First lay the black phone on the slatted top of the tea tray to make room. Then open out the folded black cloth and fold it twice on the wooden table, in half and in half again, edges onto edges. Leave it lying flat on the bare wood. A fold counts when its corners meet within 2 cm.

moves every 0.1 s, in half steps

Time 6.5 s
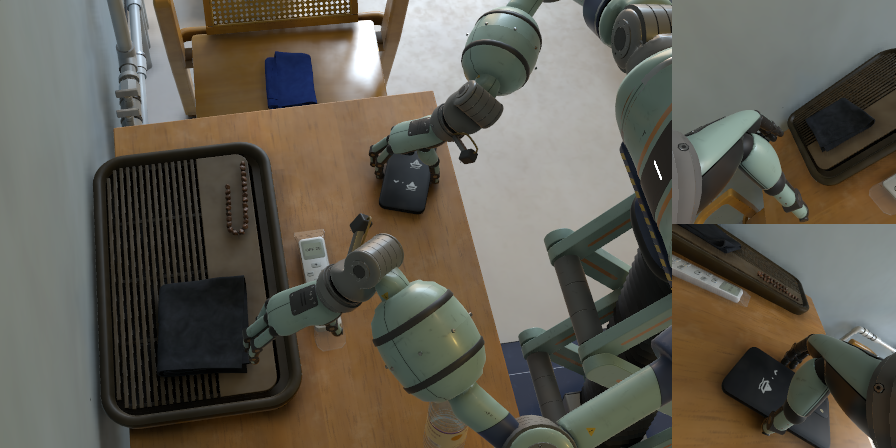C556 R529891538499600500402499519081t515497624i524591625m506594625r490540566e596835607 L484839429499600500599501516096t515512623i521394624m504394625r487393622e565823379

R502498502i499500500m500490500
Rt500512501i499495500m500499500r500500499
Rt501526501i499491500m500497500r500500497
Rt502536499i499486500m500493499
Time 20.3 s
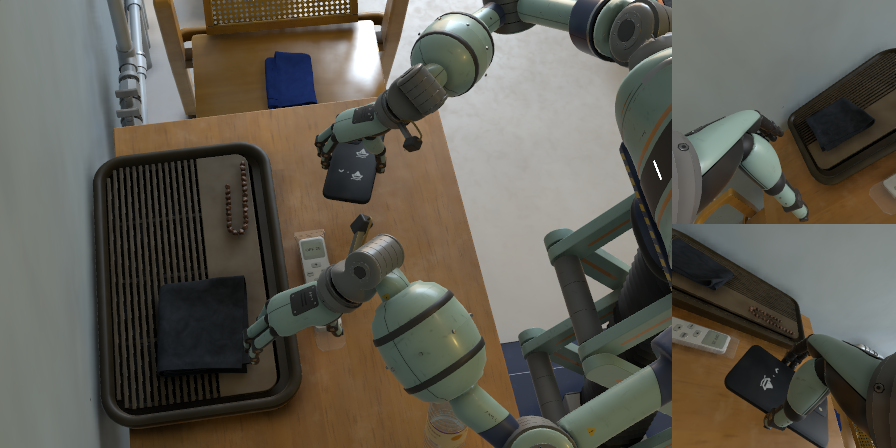C556 R504873530501600500401501516076t515502625i523593626m506593625r490542556e577842593 L484839429499600500599501516096t515512623i521394624m504394625r487393622e565823378

R418472470500482502500
R412480470500484502500
R409484469500484502500e435496437
R407486467500484502500e435490433
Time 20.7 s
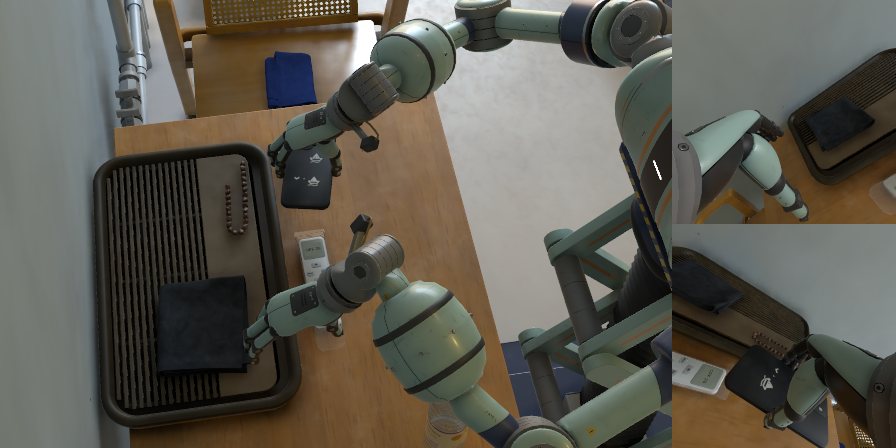C556 R484869524501600500400501503076t515502625i523593626m506593625r490542556e564842582 L484839429499600500599501516096t515512623i521394624m504394625r487393622e565823378

R407490467500486504500e437490428
R409494467498488504500e442490424
R411500468498488504500e444486422
R409502469500490506500
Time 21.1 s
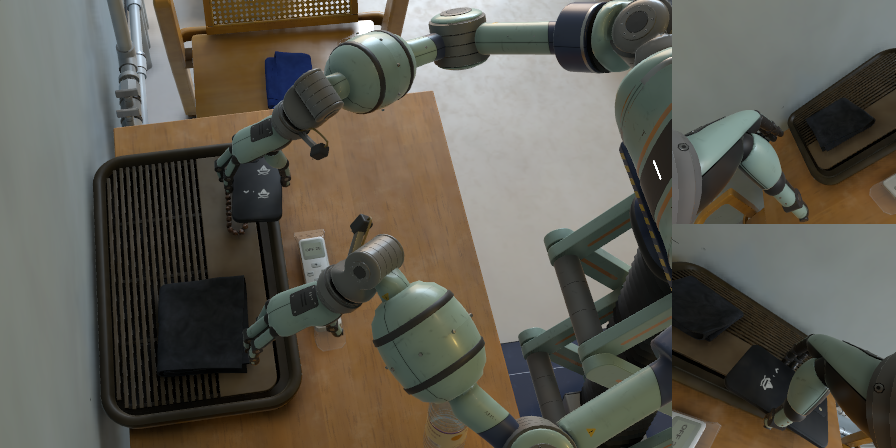C556 R463868516500600500400500493076t515502625i523593626m506593625r490542556e553839569 L484839429499600500599501516096t515512623i521394624m504394625r487393622e565823378

R411508468501492508500
R415510468499492508500
R426514473499492508500
R438518478
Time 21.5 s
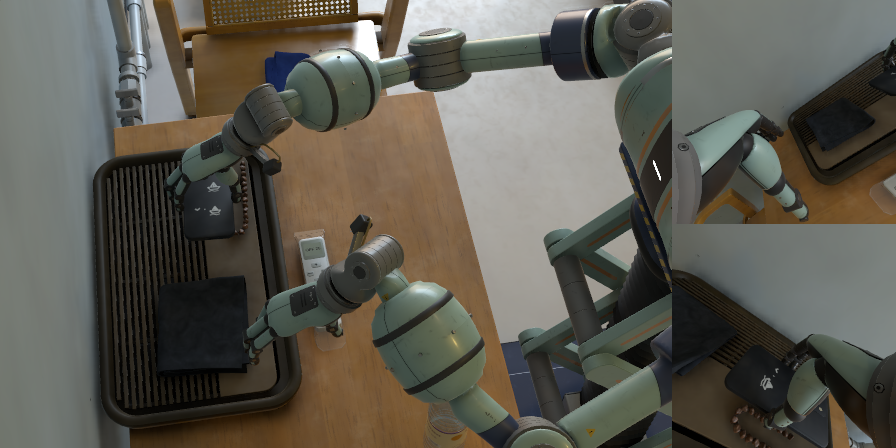C556 R444871510496600499401496486076t515502625i523593626m506593625r490542556e544835553 L484839429499600500599501516096t515512623i521394624m504394625r487393622e565823378

R455522485500498506500
R467524492500498504500
R478526498
R488522499
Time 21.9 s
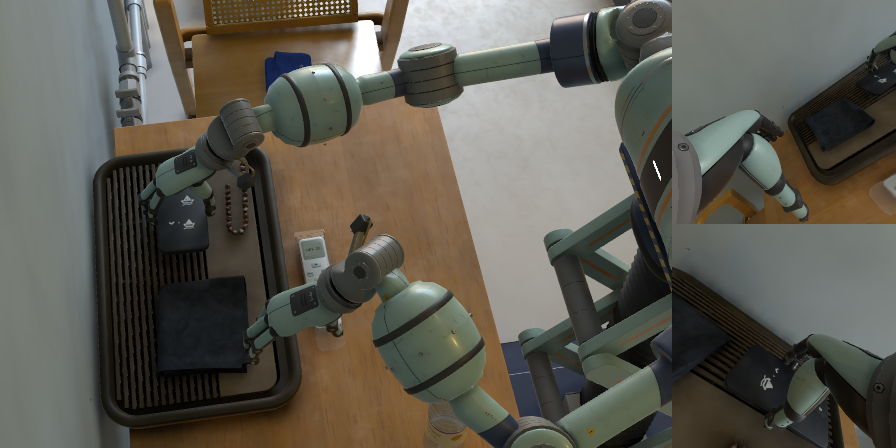C556 R434877507495600499401495485076t515502625i523593626m506593625r490542556e540831542 L484839429499600500599501516096t515512623i521394624m504394625r487393622e565823378

R496514500
R504504500500500502500
R510498501
hold
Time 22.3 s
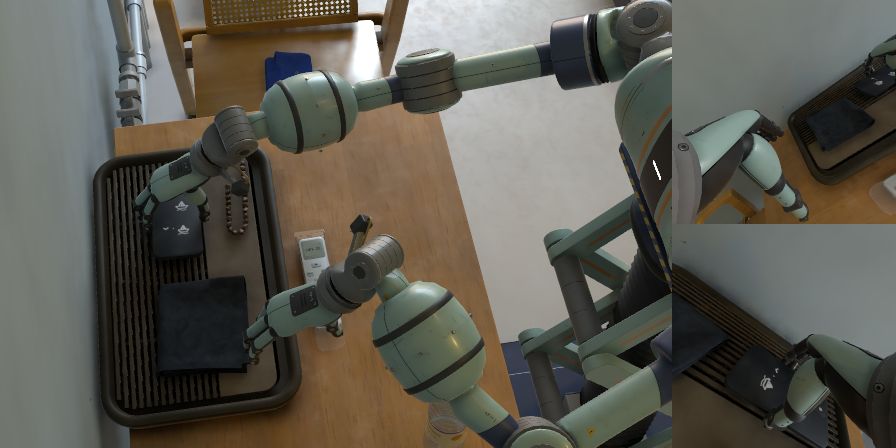C556 R432880507494600499401494485076t515502625i523593626m506593625r490542556e539830539 L484839429499600500599500516096t515512623i521394624m504394625r487393622e565823378

hold
hold
hold
R512494501
hold
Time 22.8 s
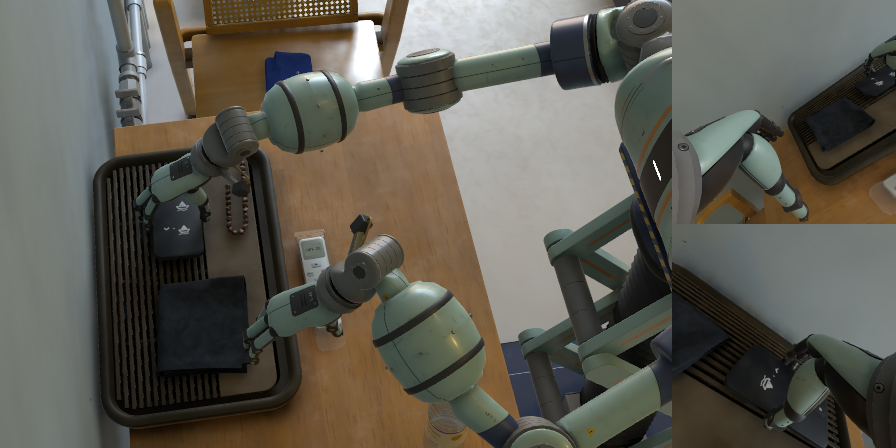C556 R432880507494600499401494485076t515502625i523593626m506593625r490542556e539830539 L484839429499600500599500516096t515512623i521394624m504394625r487393622e565823378

hold
hold
R510496499
R512502501
R512504501
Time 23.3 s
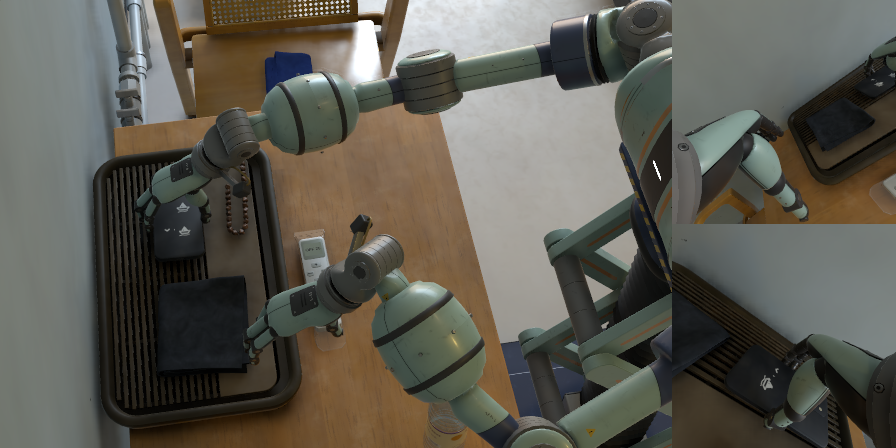C556 R433881507494600499401494485076t515502625i523593626m506593625r490542556e540830539 L484839429499600500599500516096t515512623i521394624m504394625r487393622e565823378

R510506501
R510504499
R512504501
R512504501
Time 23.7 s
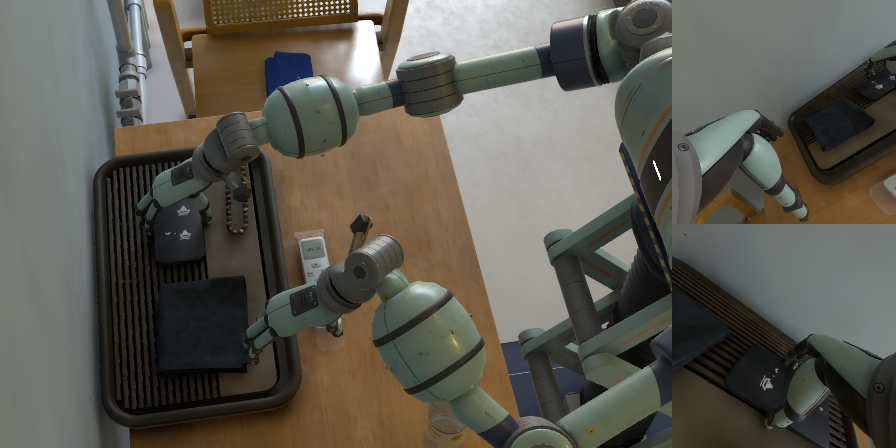C556 R432883507494600499401494485076t515502625i523593626m506593625r490542556e540831538 L484839429499600500599500516096t515512623i521394624m504394625r487393622e565823378

R512504501
R512492501 L504498500
hold
hold
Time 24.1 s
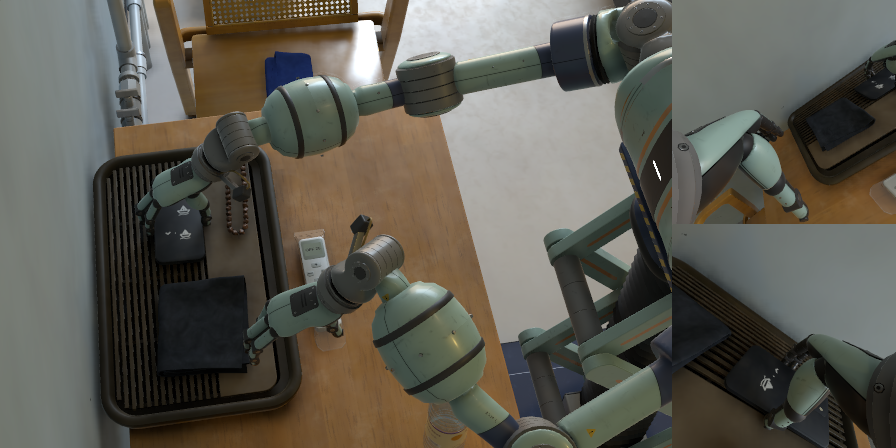C556 R432884507494600499401494485076t515502625i523593626m506593625r490542556e540831538 L484839428500600500599500516096t515512623i521394624m504394625r487393622e565823378

hold
hold
hold
R512496501t500514501i500494501m500492500
Rt500501500i500500501m500499500
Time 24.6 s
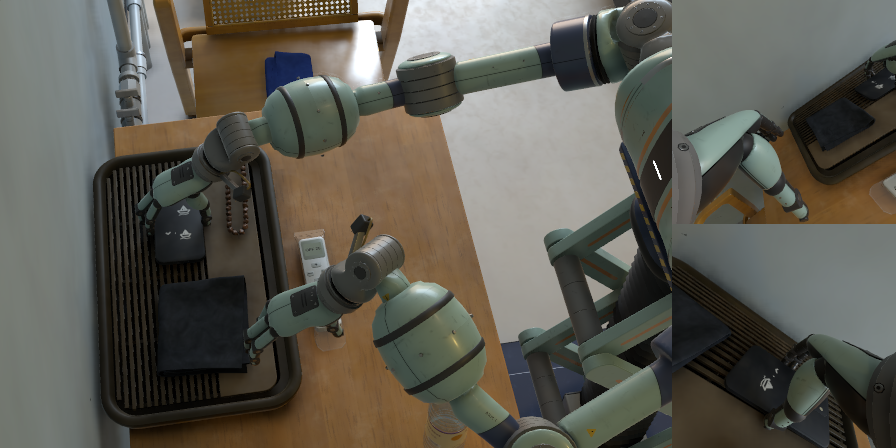C556 R433883507494600499401494485077t515502625i523593626m506593625r490542556e540831538 L484839428499600500599500516096t515512623i521394624m504394625r487393622e565823378

Rt500499500i500501500m500501500
hold
R510494501t500499500i500501500m500501500
Rm500501500
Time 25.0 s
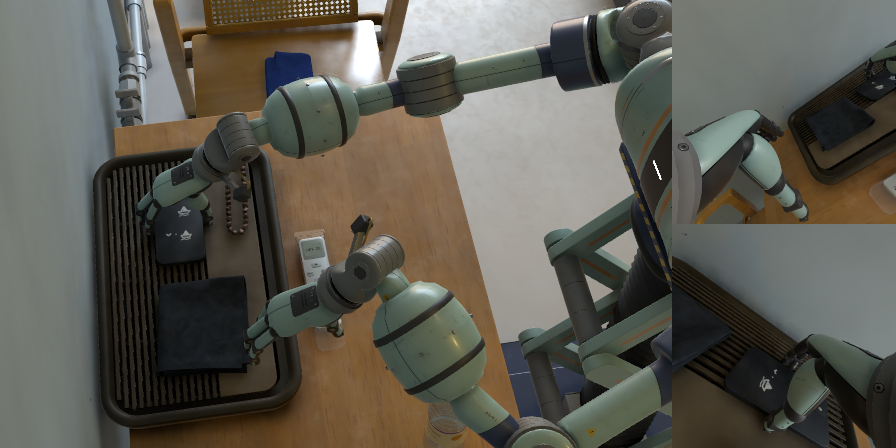C556 R433883507494600499401494485081t515499625i523595626m506594625r490542556e540831538 L485839428499600500599501516096t515512623i521394624m504394625r487393622e565823378

Rt500496500i500505500m500505500
Rt500493499i500506499m500507500r500499505
hold
Rr500500506
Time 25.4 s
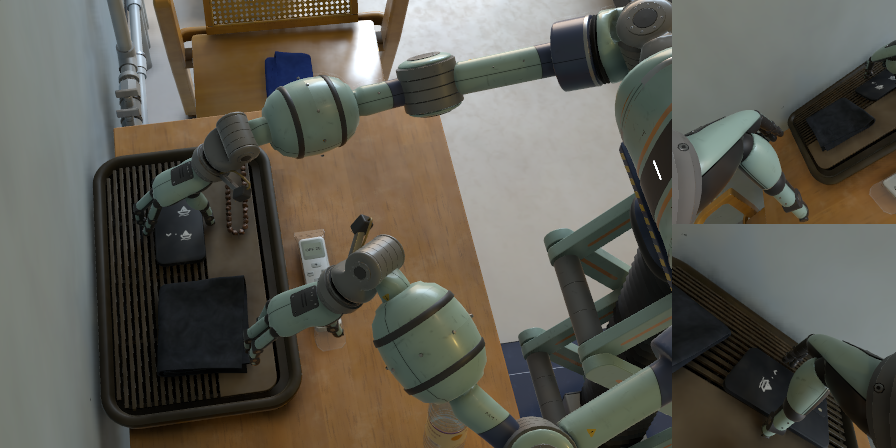C556 R432883507494600499401494485092t515493624i523600626m506601625r490541560e540831538 L485839428499600500599500516096t515512623i521394624m504394625r487393622e565823378

Rr500499505
Rm500501500r500499504
Rr500499503
hold
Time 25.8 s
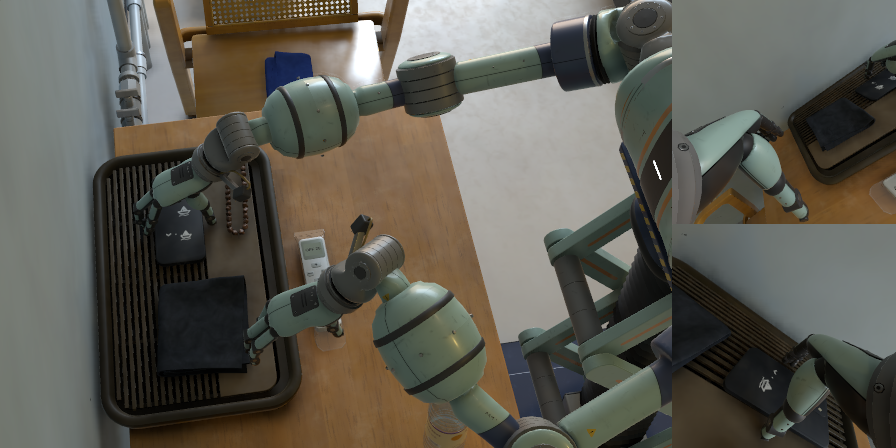C556 R432883507494600499401494485094t515492624i523599626m507602625r490540565e540831538 L485839428499600500599501516096t515512623i521394624m504394625r487393622e565823378

hold
R512484501t500506501i500501499m500497500
R514472499t500509501i500498499m500493500
R516458495500500504500t500512501i500495499m500490500
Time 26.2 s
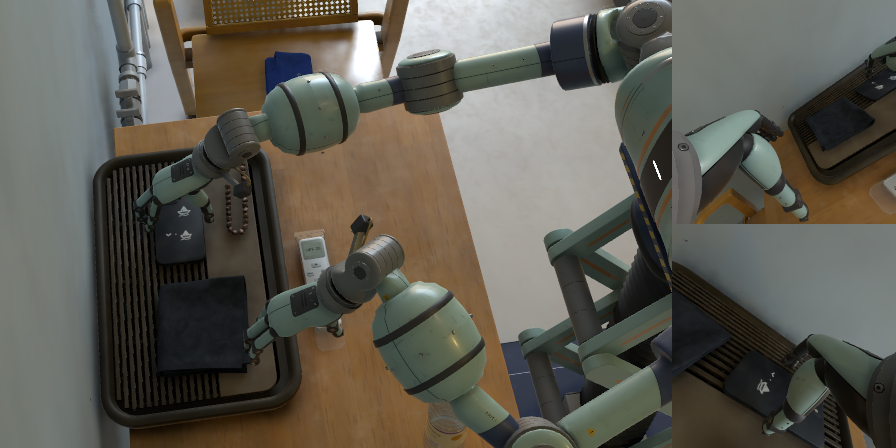C556 R433880506493600499401493485083t515498625i523595627m506598625r490540566e540831539 L484839428499600500599500516096t515512623i521394624m504394625r487393622e565823378

R519452489498500506500t500511500i501496498m500489500
R528450478497500510500t500510500m500489500
R539454463497500516500t500510500i501496499m500489500
R552462448496500522500t500510500i500493500m500489500
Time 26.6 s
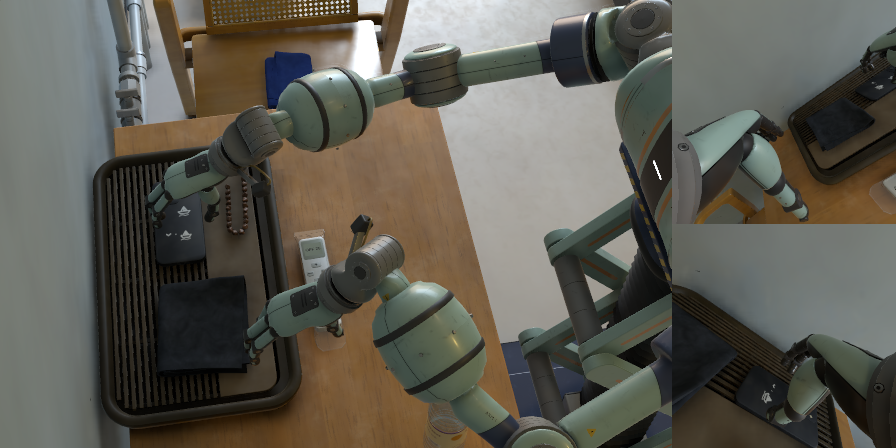C556 R439870500483598498403483485062t515511625i524591625m506584625r490540566e542835546 L485839428499600500599500516096t515512623i521394624m504394625r487393622e565823378

R563468435496500526500t500502500i500490500m500495500
R567484431496500528500t500502500i500489500m500496500
R567496429494500529500t500502500i500495500m500498500
R561508429494500527500i500495500e524546478
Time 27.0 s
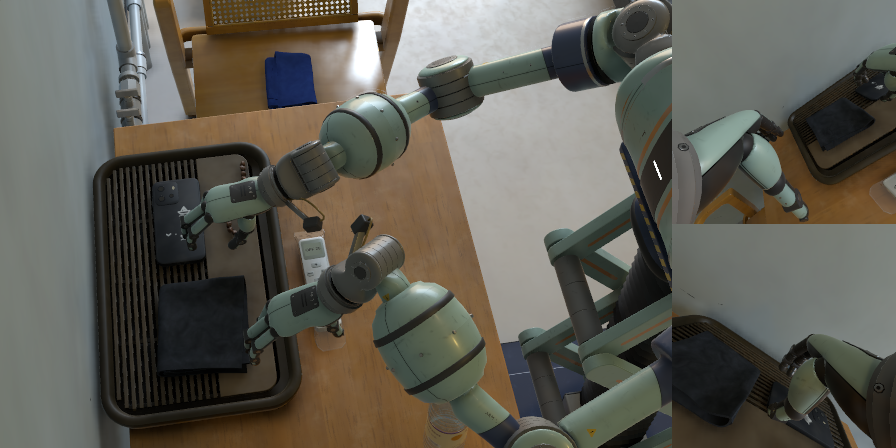C556 R451867485462592495409462486050t515514625i524580625m506578625r490540566e550846550 L485839428499600500599500516096t515512623i521394624m504394625r487393622e565823378

R555516434496498524500t500501500i500498500m500498500
R543516451497498518500t501510499i499493500m500494499r500500498
R533512463497500514500t500502500i500499500m500499500r500500501
R519506481t500499500m500501500r500500501
